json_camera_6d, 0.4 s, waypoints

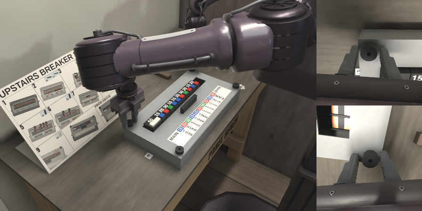R 149 -162 1215, 2 76 65, -92 -25 31, 36. L -98 57 962, 1 76 64, 66 -49 57, 36. Base. Camera 1572, -1 -76 -65
{"right": {"position": [0.149, -0.162, 1.215], "rotation": [-0.398, 0.605, -0.690, -0.917, -0.248, 0.311], "gripper": 0.036}, "left": {"position": [-0.098, 0.057, 0.962], "rotation": [-0.755, -0.419, 0.505, 0.656, -0.490, 0.574], "gripper": 0.036}, "base": [0.000, 0.000, 0.000]}

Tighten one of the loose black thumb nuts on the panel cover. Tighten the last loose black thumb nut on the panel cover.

{"right": {"position": [0.148, -0.163, 1.214], "rotation": [0.525, 0.546, -0.653, -0.851, 0.352, -0.390], "gripper": 0.036}, "left": {"position": [-0.098, 0.057, 0.962], "rotation": [-0.970, 0.163, -0.183, -0.245, -0.626, 0.740], "gripper": 0.036}, "base": [0.001, -0.001, 0.000]}
